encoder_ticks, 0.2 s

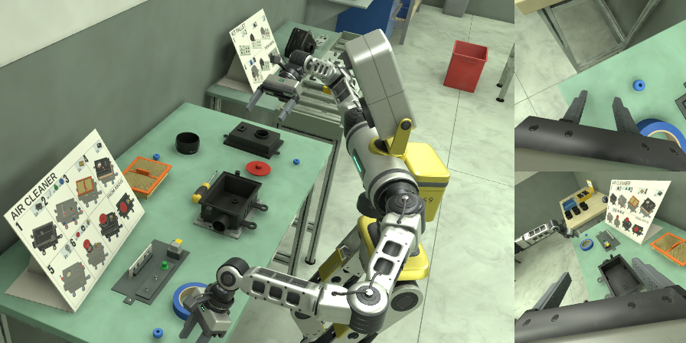R joints 79 93 -43 134 -59 56 6, 350 -205 332, 54 66 -52, 71 -69 -14, 110. L joints 73 60 -78 88 -120 70 54, 562 392 44, 42 17 -89, 37 -93 0, 46. Torso joints 392. Base. Camera 605 1194 1075, -15 -82 -56, -99 10 11
2949,3105,1564,3571,1377,2691,2113,110,2877,2729,1158,3045,684,2840,2657,46,392,0,0,2048

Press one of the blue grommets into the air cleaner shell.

2940,3013,1574,3568,1173,2822,2323,110,2894,2677,1163,3000,693,2847,2614,46,392,0,0,2048
